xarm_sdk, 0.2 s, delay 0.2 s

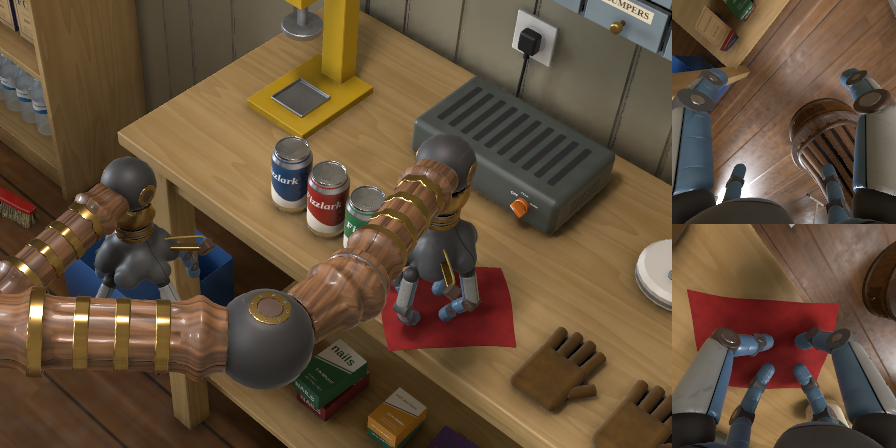R 810 -494 898, 0 -1 -100, -11 99 -1, 50, tips 0 -34 179, 35 0 179, 0 35 178, -34 -1 179. L 580 -92 745, 0 0 -100, 0 -100 0, 195, tips 0 110 179, 110 0 179, 0 -110 179, -110 0 179. Camera -126 -1095 2199, 53 45 -72, 67 -74 4
right.set_servo_cartesian([809.8, -494.2, 898.4, -179.6, -0.1, -173.8])
right.set_gripper_position(216)
right.move_thumb(0.0, -34.4, 178.6)
right.move_index(34.9, 0.1, 178.5)
right.move_middle(-0.4, 34.9, 178.5)
right.move_ring(-34.3, -0.7, 178.6)
left.set_servo_cartesian([580.1, -91.8, 744.9, -179.9, 0.1, 0.0])
left.set_gripper_position(850)
left.move_thumb(0.0, 109.7, 178.8)
left.move_index(109.8, 0.0, 178.8)
left.move_middle(0.0, -109.8, 178.8)
left.move_ring(-109.8, 0.0, 178.8)

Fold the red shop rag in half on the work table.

right.set_servo_cartesian([799.2, -496.2, 897.2, -179.8, 0.0, -157.4])
right.set_gripper_position(218)
right.move_thumb(0.0, -34.5, 178.7)
right.move_index(35.5, 0.3, 178.8)
right.move_middle(0.0, 34.8, 178.9)
right.move_ring(-34.7, 0.0, 178.9)
